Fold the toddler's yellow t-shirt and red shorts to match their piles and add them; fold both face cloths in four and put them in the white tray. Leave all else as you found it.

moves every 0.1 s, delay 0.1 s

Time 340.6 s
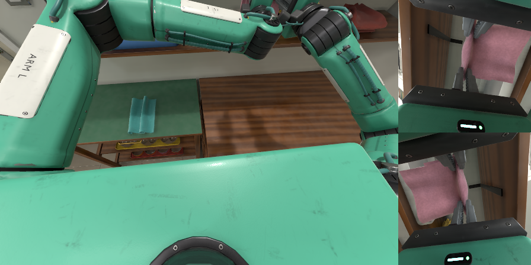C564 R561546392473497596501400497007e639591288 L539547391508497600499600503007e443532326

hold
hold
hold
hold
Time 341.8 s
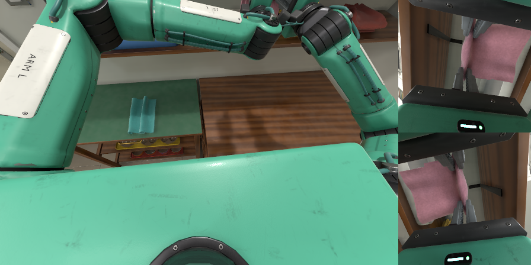C564 R561546393473497596500400497007e639591289 L539547391509496600499600504007e443532326

R497489516508501501500 L497490515507500501500
R497492519508501501500 L496493519507500501500
R496496525 L496496524505500500500e505504500
R496498530 L496498529e506505500
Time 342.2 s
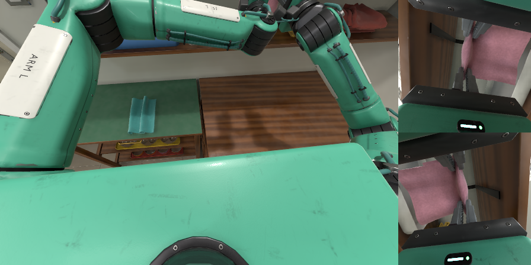C564 R560543401474487596502401487007e632596295 L539543399508487599499599513007e444533326

R495498535 L495498535e507508501
R494498538 L494500539e509509501
R494499539 L494500541e512509500
R496499538 L495500540
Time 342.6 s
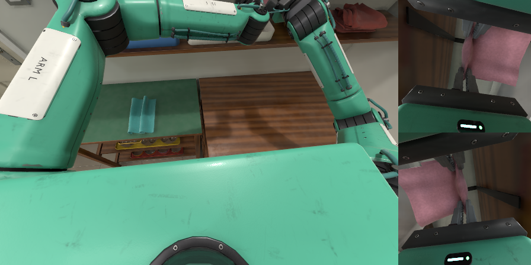C564 R558543419474486596502401486007e624595305 L537543417508486599499599514007e448535326

R496500536499500500500 L495500537498500500500
R496501534497500499500 L495500535497500500500
R496502534496500499500 L494501533496501500500
R496503532496500500500 L494504531495501499500
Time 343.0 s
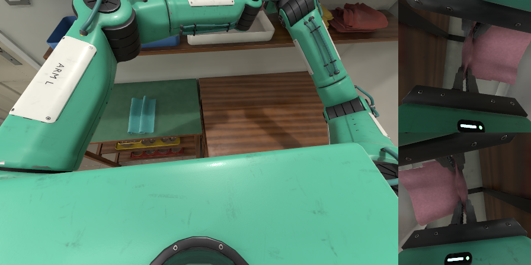C564 R556544435474490596501400490007e618590314 L535544433508490599499600510007e454540325

R496505526496500500500 L495505525495500499500
R498507518495500499500 L496506517495500499500
R499509509493500499500 L498509508493500499500
R499511502490500499500 L499512503490500499500
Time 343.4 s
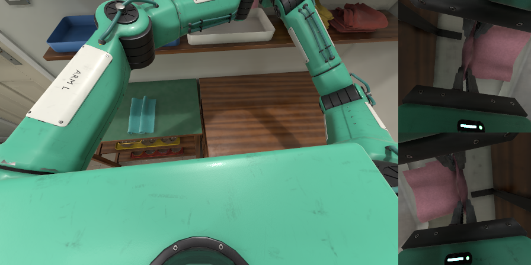C564 R555547444474498596500400498007e615586318 L534548442508499600500600501007e460543324

R499515499489500499500 L498515500489500499500e510501498
R499518500488500499500 L498517500489500499500e509503497
R499519501488500499500 L498517499489500499500
R499518500489500499500 L498518497489500499500
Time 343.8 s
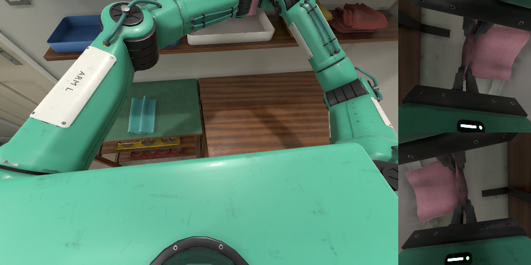C564 R555554445474512596499401512007e616581319 L534554443509512599501599487007e461544324

R499517495489500499500 L498516494489500499500
R500514489488500499500 L498515489488500499500
R501512483488500499500 L499513483488500499500
R502512479488500499500 L500513478489500499500
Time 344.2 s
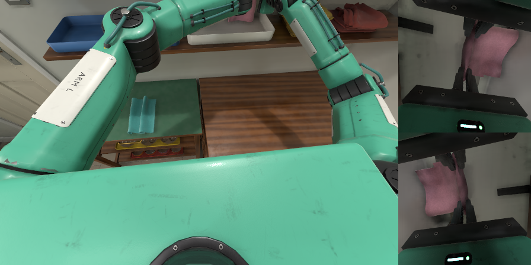C564 R556562441474529592498405530007e618579318 L534562439509530595503595469007e459544324

R502512478488500498500 L501512477489500499500
R501511477488500498500 L500512477489500499500
R501512476489500499500 L500512477489500499500
R501514476489500499500 L501513477489499499500
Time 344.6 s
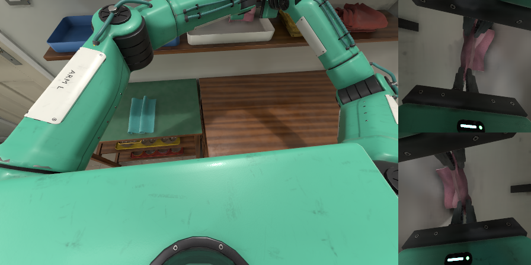C564 R556566433475542587496410543007e622577315 L535567431510543590504590457007e454544326

R502515477489500499500 L501514478489499499500e500499500
R502514480489500499500 L501515480489500499500e499502500
R501514484490500499500 L500514484490500500500e500505499
R500513488491500499500 L499514488491500500500
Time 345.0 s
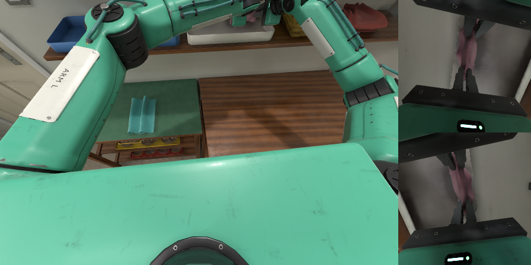C564 R558574424476556579495418557007e625576313 L536574422510557581505581442007e452544326

R500513492492500499500 L499513491493500499500
R500512494493500499500 L499512493493500499500
R500507496 L498508496
R500501498498500500500
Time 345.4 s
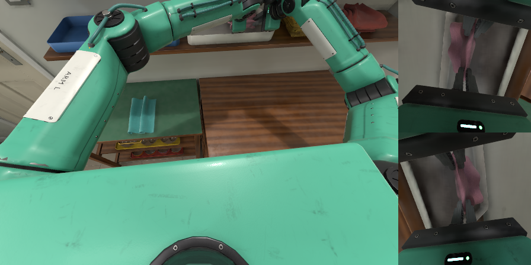C564 R558579422476563573494424564007e625577313 L537579420511564576506576435007e453547326

R500499498
hold
L498498498
R500498495 L498498495
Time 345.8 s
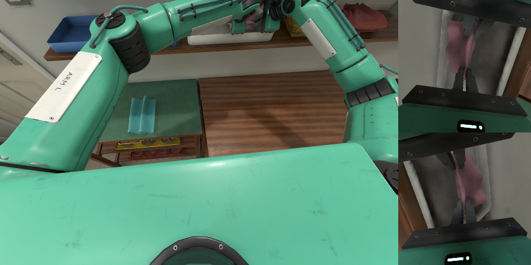C564 R558579422476564573495424565007e625577313 L537580420511564576506576435007e453547326

R501497491499500500500 L499498491499500500500
R501497491498500500500 L499497491
R500497493498500499503 L499496494498499500503
R499496496 L498496497499499500500
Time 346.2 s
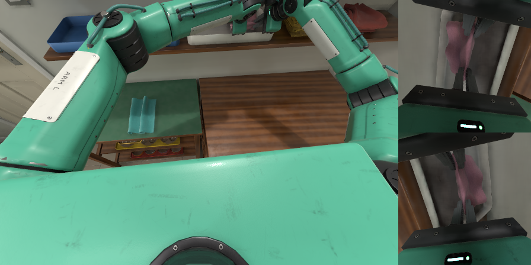C564 R558579419476565572494425566011e626576312 L537579417511566575506575434010e452546327

R499495498500500500508 L498495498500500500509
R499495499 L498495499
R499494499501500500509 L499494498501500500509
R499495499 L499495498
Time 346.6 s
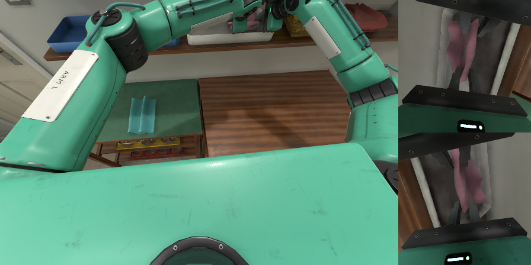C564 R558577419476565572494425566028e626575312 L537578417511565575506575434028e451545326

R498496499 L499496498501500500500
L499497499
hold
R499498499
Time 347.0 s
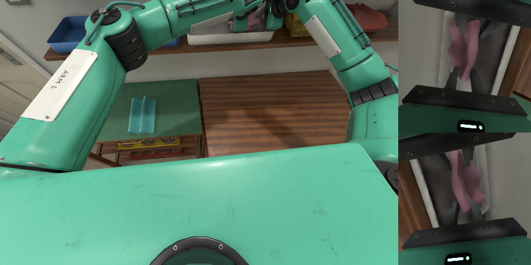C564 R558577419476565572494425566028e626575312 L537577417511565575506575434028e451545326

R499498499501500500500 L499498498501500500500
R499496497504500500500 L499496496503500500500
R499493494506500500500 L498493494506500500500
R498489490507500501500 L498490490507500500500
